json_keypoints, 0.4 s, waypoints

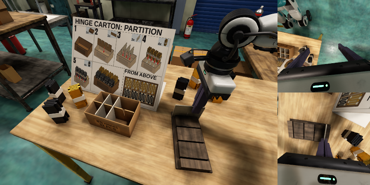R 409 -214 66, 0 0 -100, 99 -16 0, 2. L 376 461 256, 0 0 -100, 0 100 0, 128. Base. Head -3 45. Camera 151 -4 415, 71 -4 -71, -5 -100 0
{"right": {"points": [409.0, -214.0, 186.5, 398.4, -212.2, 66.4, 420.1, -215.8, 66.5]}, "left": {"points": [376.3, 461.4, 375.9, 376.3, 535.4, 255.9, 376.3, 387.4, 255.8]}, "base": [0.0, 0.0, 0.000], "head": [-0.053, 0.786]}

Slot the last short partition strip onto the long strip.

{"right": {"points": [409.7, -206.5, 277.3, 400.2, -205.6, 157.3, 420.1, -206.8, 157.3]}, "head": [-0.050, 0.786]}
